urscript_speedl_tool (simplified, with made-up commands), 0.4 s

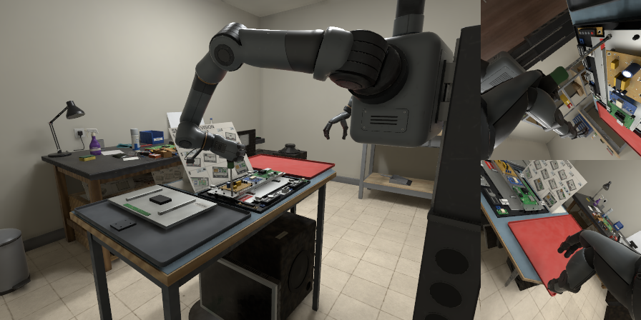R 505 186 1373, 0 100 0, -98 0 22, 63, tips 16 7 123, 27 86 125, 6 86 125, -16 86 121. L 5 189 957, 60 20 78, -74 -25 63, 29, tips 17 6 124, 24 -40 68, 6 -39 66, -13 -39 61. Base. Camera 370, 0 22 98, 100 1 0

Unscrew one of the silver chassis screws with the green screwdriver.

right: speedl(in_tool([0.000, 0.000, 0.000, 0.00, 0.00, 0.00]), a=5)
right: rq_move(90)
right: set_thumb([0.000, 0.000, 0.000])
right: set_index([0.000, 0.000, 0.000])
right: set_middle([0.000, 0.000, 0.000])
right: set_ring([0.000, 0.000, 0.000])
left: speedl(in_tool([0.012, 0.044, -0.003, -0.69, 0.19, -0.14]), a=5)
left: rq_move(175)
left: set_thumb([0.000, 0.000, 0.000])
left: set_index([0.000, 0.000, 0.000])
left: set_middle([0.000, -0.001, -0.003])
left: set_ring([0.000, 0.002, -0.005])
set_base([0.000, 0.000, 0.000])
